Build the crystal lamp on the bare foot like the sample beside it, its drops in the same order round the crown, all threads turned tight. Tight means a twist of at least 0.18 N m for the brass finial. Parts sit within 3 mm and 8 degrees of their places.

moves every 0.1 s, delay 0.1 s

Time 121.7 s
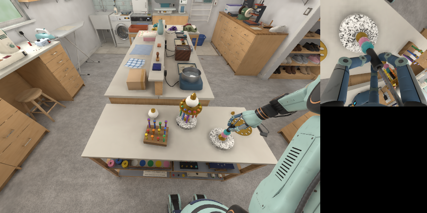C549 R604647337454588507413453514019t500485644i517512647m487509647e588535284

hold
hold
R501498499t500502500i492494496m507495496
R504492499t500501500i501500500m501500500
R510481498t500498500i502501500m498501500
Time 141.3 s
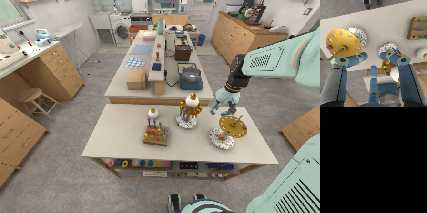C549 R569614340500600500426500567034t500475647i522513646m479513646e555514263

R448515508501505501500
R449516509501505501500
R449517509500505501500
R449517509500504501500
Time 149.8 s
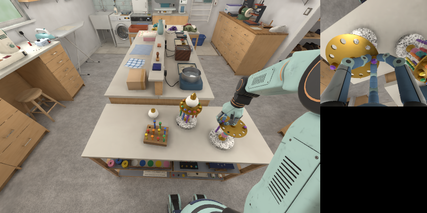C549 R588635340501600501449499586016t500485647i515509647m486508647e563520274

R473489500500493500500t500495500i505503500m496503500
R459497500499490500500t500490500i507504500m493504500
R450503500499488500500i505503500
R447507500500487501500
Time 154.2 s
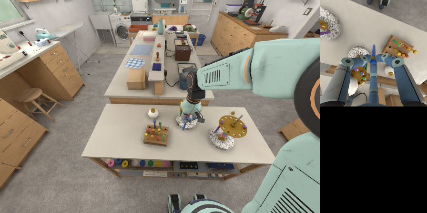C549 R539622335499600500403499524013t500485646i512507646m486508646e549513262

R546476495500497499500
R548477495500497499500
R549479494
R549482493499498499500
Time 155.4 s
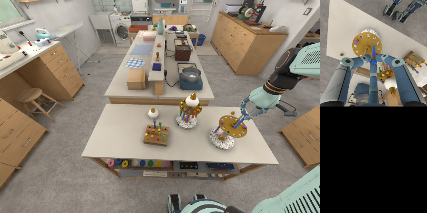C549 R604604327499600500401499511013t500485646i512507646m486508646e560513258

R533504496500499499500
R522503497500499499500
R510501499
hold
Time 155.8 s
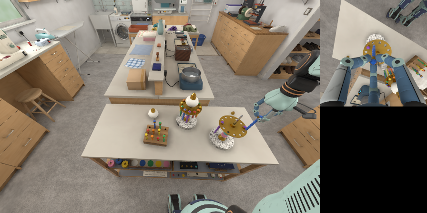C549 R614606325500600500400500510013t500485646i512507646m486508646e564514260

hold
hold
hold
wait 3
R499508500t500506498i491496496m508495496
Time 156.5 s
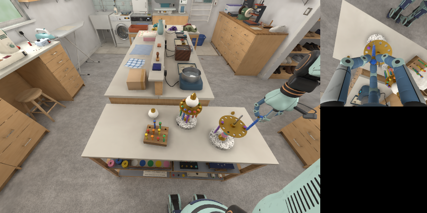C549 R614606325500600500400500510013t500485646i512507646m486508646e564514260

R498516500501500499500t500505498i493497497m507496497
R498518500t500504498i494497497m506496497
R499516500t500504498m505496497
R500517500i495498497
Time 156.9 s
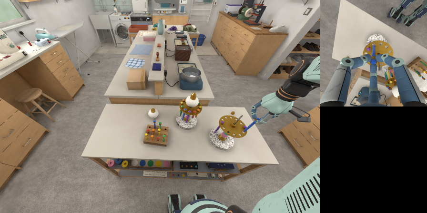C549 R614612325501600501400501510014t500485646i512507647m486508646e565515262

R500522500t500504499i495498498m504497498
R500531500t500503499i496498498
R500540500
R500540500m504498498
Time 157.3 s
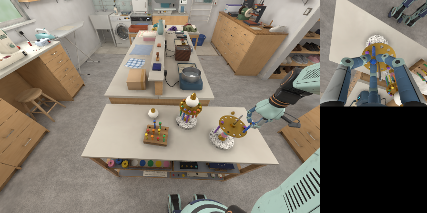C549 R614621325501600501400501510015t500485647i512507647m485508646e567516265

R500535500
R500525500
R500516500
R500507500
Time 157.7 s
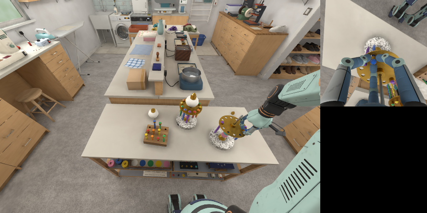C549 R614636326501600501401501510015t500485647i512507647m485508646e571520271

hold
hold
R500496500t500502499i497499499m503498499
R500490499t500501500i499500500m501499500
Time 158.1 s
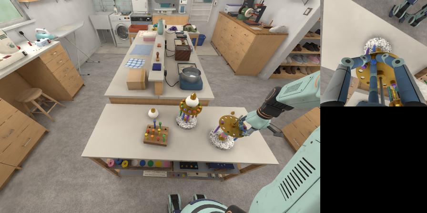C549 R614638326501600501401501510015t500485647i512507646m485508646e572520272

R499478497500502500500t500499500i501501500m499501500
R497470494500504500500t500497500i503501500m497502500
R492472488500505500500t500495500i504502500m496503500
R485481484500506500500t500491500i508505500m493504500
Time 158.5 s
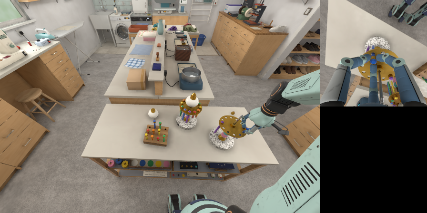C549 R613630324501600501401501513018t500483647i514508647m484509647e569517267

R471492488500508500500t500493500i507504500m495503500
R458500496500509500500
R449505501499509501500
R447507503499510501500
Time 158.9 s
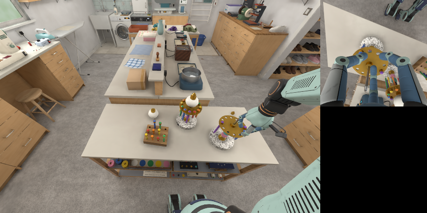C549 R601625320502600501403501524034t500475647i521512647m478512647e561513259

R446508504500510501500
R446509505500510501500
R446510506500510501500
R446510507500510501500
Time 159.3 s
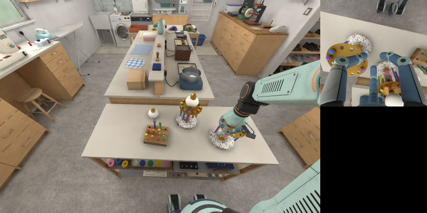C549 R575629321502600500408502540035t500475647i522513647m478513647e554512256

R447510508500510501500
R446511509500510501500
R446511509501510502500
R446510511501510502500
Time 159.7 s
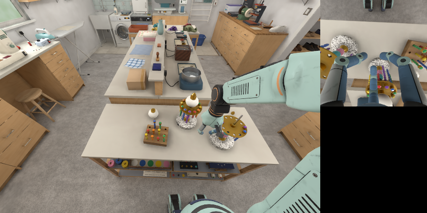C549 R555633324502600500414502552035t500475647i522513647m478513647e551513259

R447510512500510501500
R447510514500510501500
R449510516500511502500
R449510518500511502500
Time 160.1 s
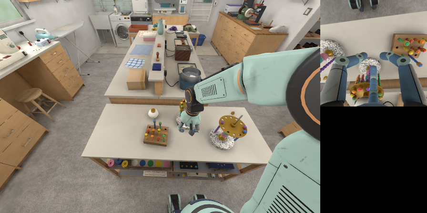C549 R529637329502600500425501566035t500475647i522513647m478513647e544517269

R450510522500510501500
R451510525501510501500
R454510528501510501500
R457510531500510501500
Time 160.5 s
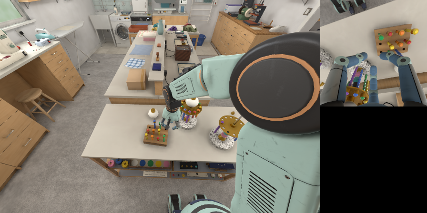C549 R508642338501600500436501577035t500475647i522513647m478513647e534524280

R459513531500510501500
R464515527501509501500
R476515519501506501500
R487514510501504501500
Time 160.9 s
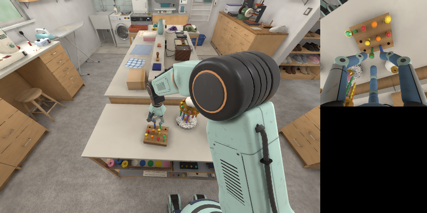C549 R493646349501600499446501584035t500475647i522513647m478513647e527533288

R495508504
hold
hold
hold
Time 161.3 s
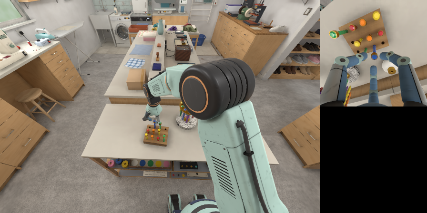C549 R489650352500600500449500586035t500475647i522513647m478513647e524536292

R500506501t500506500i495497500m504498500
R499510502
R499512501t500506500i495497500m504498500
R499510500t500506500i495497500m505497500
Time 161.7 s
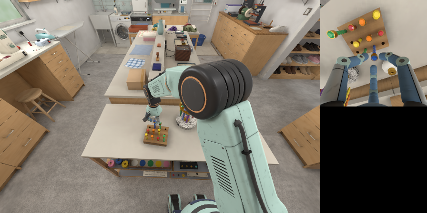C549 R489653353500600500449500586026t500480647i518510647m481511647e523538293

R500506500t500505500i495497500
R500503500t500506500i495497500m505497500
Rt500506500i495497500m505497500
Rt500502499i497498499m502499499
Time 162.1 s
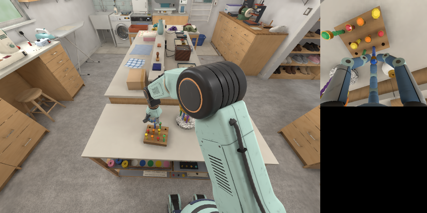C549 R489655353500600500449500586016t500486647i514508647m485509647e523539294

Rt500504497i493496496m506496496
R500499500t500507495i489493493m510494494
R500490500t500509496i488493493m512494494
R500479500t500509496i489494494
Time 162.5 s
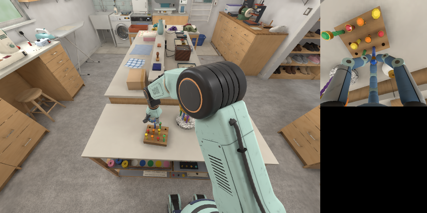C549 R489655353500600500449500586014t500486646i512507647m485508646e523538293

R500465500
R500455500t500508496
R501449500500501500500
R504449501500502500500
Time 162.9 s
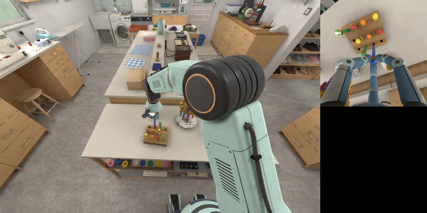C549 R489641353500600500449500586013t500486646i512507647m486508646e526533288

R516456499
R529463499499501500500
R541470498499501500500
R548475497500502500500
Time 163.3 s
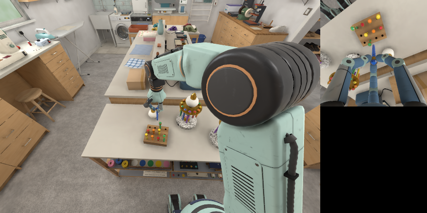C549 R498620352499600500451499587013t500486646i512507647m486508646e535524279

R551479496
R552481497500501499500
R553484497499501499500
R554486497499502499500
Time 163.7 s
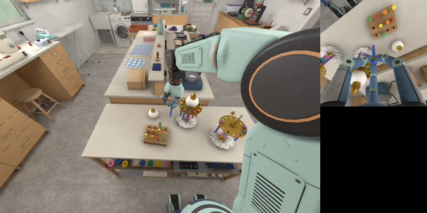C549 R517612351499600501453499588013t500486646i512507647m486508646e542519273

R553487497
R554488497500501499500
R555490496500501499500
R555492497500502499500i490493493
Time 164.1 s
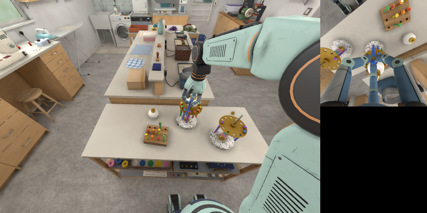C549 R540606350499600500455499589013t500486646i512507647m486508646e549516268

R555495497
R554497497
R555499497500501499500
R555501497500502499500
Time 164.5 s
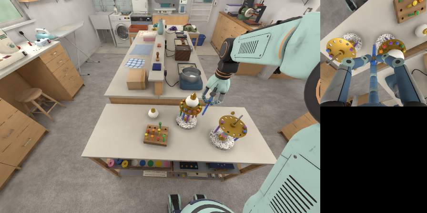C549 R564604349499600500456499590013t500486646i512507646m486508646e554515266

R553503496
R547505496499501499500
R536505498
R523504499500501499500
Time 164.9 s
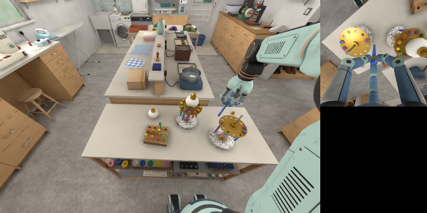C549 R587605347499600500458500591013t500486646i512507646m486508646e560517269

R510502500
hold
R500500500
hold
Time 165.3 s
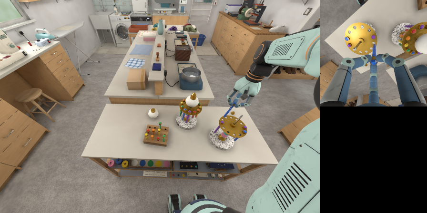C549 R593606347500600500459500591013t500486646i512507646m486508646e562518270

R500501500t500507497i491494496m510495495
R498507499501500498500t500506498i492495497m509496496
R497514498501500496500t500505498i494496497m508497496
R498516498t500504498i494496497m506497497
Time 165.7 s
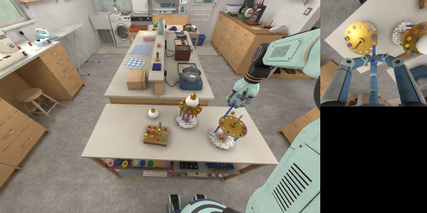C549 R593608347502600501459500591014t500486647i513507647m486508646e562517270

R500516500
R500518500i495497497m505497497
R500523500t500504498
R500532500i495497498m505498498
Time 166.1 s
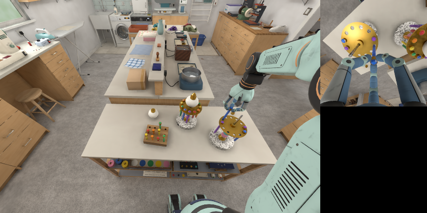C549 R592617346504600501459501591014t500486646i513507647m486508646e562519272

R500539500501500499500t500503499
R500539500
R500535500
R500525500
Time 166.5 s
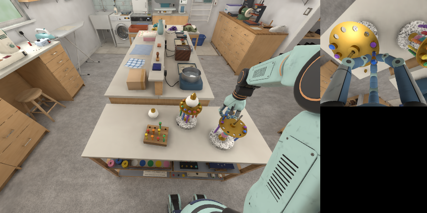C549 R593632346504600501459501591015t500486647i513507647m486509646e564521277

R500515500m504498498
R499507500
hold
hold
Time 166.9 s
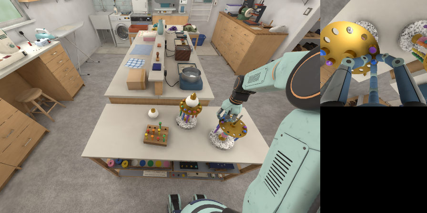C549 R592638347505600502459500591015t500486647i513507647m485509646e565524280

hold
R501496500t500502499i498499499m502499499
R500491499t500499500i499500500m501500500
R496486499500499500500t500498500i502501500m498501500
R489483498499497501500t500496500i504502500m496502500
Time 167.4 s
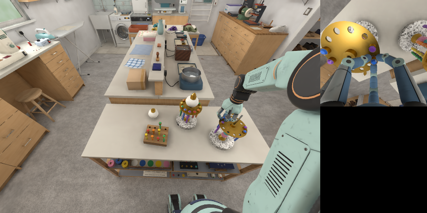C549 R592635346505600502459500591016t500485647i514508647m485509647e564522278

R475489495499495501500t500489500i509505500m491505500
R462497492500494500500t500491500i508505500m493504500
R454504491500493500500m497502500
R451507490500492501500i502501499
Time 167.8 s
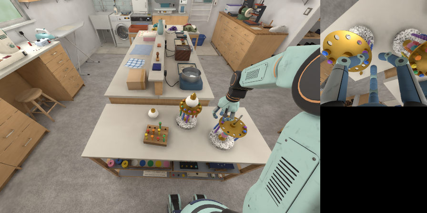C549 R580632344504600502452501588034t500475647i521512647m478513647e558519274

R449510490499491502500
R450510490499492502500
R450511490500492501500
R450511490500492501500
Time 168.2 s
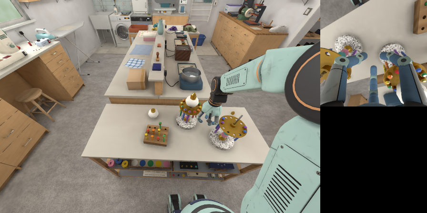C549 R561635340503600501443501582035t500474647i522513646m478513646e553518272

R450512489499492501500
R450512490499491502500
R450512490500491502500
R450511490500492501500
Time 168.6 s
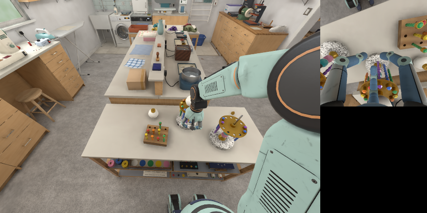C549 R539640335502600501433501574035t500474647i522513646m478513646e547518272

R451512490499492501500
R451513491499492502500
R454515491499492502500
R461517492500493501500
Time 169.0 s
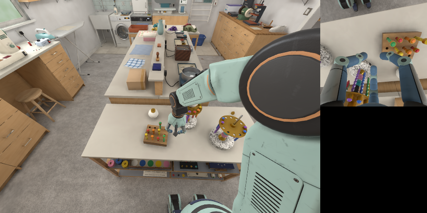C549 R517646331501600500424501565035t500474647i522513646m478513646e539520275

R473517494500495501500
R487514497500497501500
R496508500500498501500
R499503500
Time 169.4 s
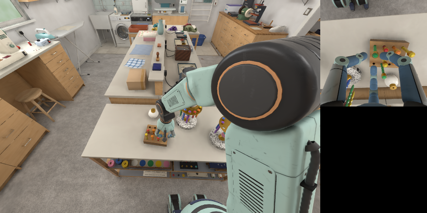C549 R505653328500600500419500558035t500474647i522513646m478513646e533524279

hold
hold
hold
hold
hold
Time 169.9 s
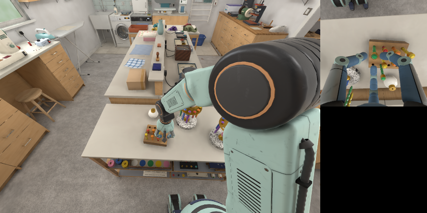C549 R505653328500600500419500558035t500474647i522513646m478513646e533524279

R500505500t500504499i497499500m503498500
R499510499t500506499i496498500m504497500
R499511499t500505500
R499510500t500504500i496498500m504498500
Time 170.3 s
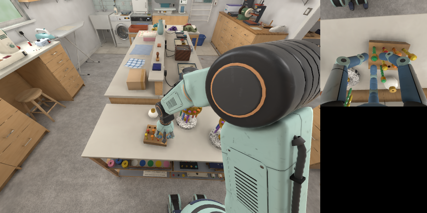C549 R505657328500600500419500558027t500479646i519511646m481511646e532526281

R500507500t500504500i496498500m504498500
Rt500505500i496498500m504498500
Rt500504500i496498500m504497500
Rt500504500i496498500m504497500
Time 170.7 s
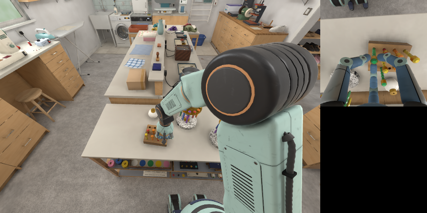C549 R505658328500600500419500558018t500484646i516509646m485509647e531527282

Ri500499500m501500500
R500499500t500503499i496498498m504498498
R500491500t500506497i492495495m509496495
R500480500t500508495i489493493m512493493
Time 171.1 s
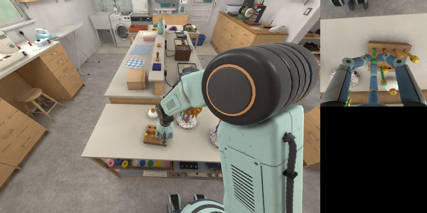C549 R505657328500600500419500558015t500486647i514509646m486508647e532526281

R503470500t500507496i489494494m511494494
R508465499i490494495
R522464499
R535466498
